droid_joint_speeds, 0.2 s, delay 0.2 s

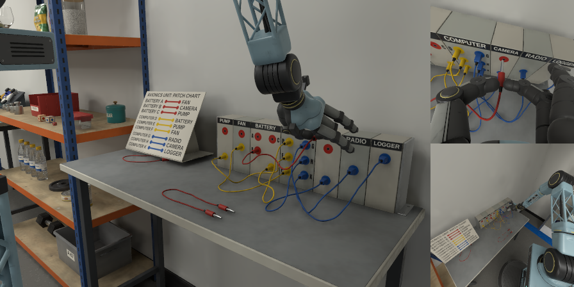R joints 83 61 18 101 117 26 -86, 493 -685 203, 71 -30 -64, -30 -95 10, 6, tips 0 -17 159, 30 95 177, 0 12 161, -30 95 176. Torso joints 790. Base. Camera -469 -713 412, 92 31 -24, 32 -95 -1

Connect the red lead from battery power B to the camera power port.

[-0.08, 0.12, -0.02, -0.11, 0.17, 0.01, -0.05, 1.00, 0.000, 0.000, 0.000, 0.000, 0.000, 0.000, 0.000, 0.000, 0.000, 0.000, 0.000, 0.000, 0.006, 0.000, 0.000, 0.00]
